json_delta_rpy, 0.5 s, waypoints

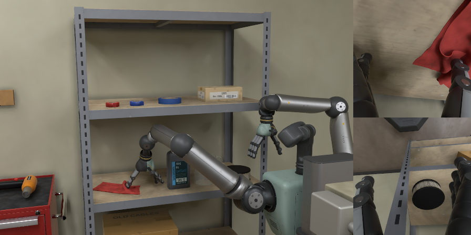R 303 36 189, 0 0 -100, 0 100 0, 126, tips 0 -75 145, 23 74 147, 0 74 147, -23 74 147. L 531 591 24, 31 6 -95, -18 98 0, 126, tips 0 76 145, 23 -97 134, 0 -75 147, -23 -100 132. Camera -1202 902 623, 95 -27 -15, -27 -96 -1

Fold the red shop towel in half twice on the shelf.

{"right": {"position": {"x": -0.1, "y": -0.5, "z": 0.2}, "rotation": {"roll": 0.1, "pitch": -0.1, "yaw": 0.0}}, "left": {"position": {"x": -1.1, "y": 2.2, "z": 12.0}, "rotation": {"roll": 0.2, "pitch": -1.4, "yaw": -3.4}, "thumb": {"thumb_x": 0.0, "thumb_y": -0.3, "thumb_z": -0.1}, "index": {"index_x": 0.0, "index_y": -4.2, "index_z": -4.0}, "middle": {"middle_x": 0.0, "middle_y": 0.4, "middle_z": 0.3}, "ring": {"ring_x": 0.0, "ring_y": -2.8, "ring_z": -2.7}}}
